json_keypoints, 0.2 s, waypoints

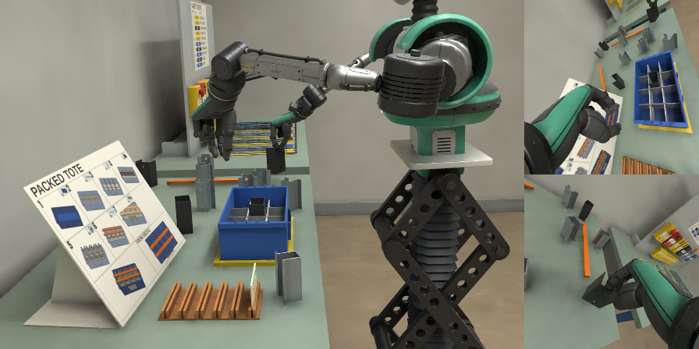R 384 -434 125, 12 -8 -99, 86 -50 14, 0, tips 15 41 124, 23 53 125, 6 52 125, -10 41 58, -21 40 52. L 484 265 264, 1 0 -100, -51 86 -1, 24, tips 15 -27 124, 24 -67 125, 6 -66 125, -10 -40 66, -22 -39 59. Base. Camera 329 1396 507, 6 -97 -25, -100 -5 -4
{"right": {"points": [369.8, -425.1, 243.6, 375.5, -429.4, 123.4, 392.7, -439.4, 126.3], "thumb": [15.1, 41.0, 123.8], "index": [22.9, 52.6, 125.4], "middle": [6.4, 52.4, 125.3], "ring": [-9.5, 40.7, 57.8], "little": [-21.2, 40.4, 52.4]}, "left": {"points": [483.5, 265.4, 383.8, 473.0, 284.0, 263.6, 495.3, 246.0, 263.9], "thumb": [15.2, -27.3, 124.1], "index": [23.9, -66.6, 125.2], "middle": [6.4, -66.1, 125.3], "ring": [-10.1, -40.1, 65.6], "little": [-21.8, -39.5, 59.5]}, "base": [0.0, 0.0, 0.000]}

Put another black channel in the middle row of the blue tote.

{"right": {"points": [369.1, -424.7, 252.3, 375.0, -428.7, 132.1, 392.2, -438.5, 135.0], "thumb": [20.5, 78.6, 101.9], "index": [18.5, 31.4, 114.6], "middle": [4.2, 32.4, 113.0], "ring": [-10.5, 41.7, 56.8], "little": [-21.2, 41.5, 51.4]}, "left": {"points": [483.7, 265.3, 383.3, 473.2, 283.9, 263.2, 495.5, 245.9, 263.5], "thumb": [15.2, -27.0, 124.1], "index": [23.8, -66.6, 125.2], "middle": [6.3, -66.2, 125.3], "ring": [-10.2, -39.1, 64.6], "little": [-20.7, -38.8, 59.7]}, "base": [0.2, -0.2, 0.000]}
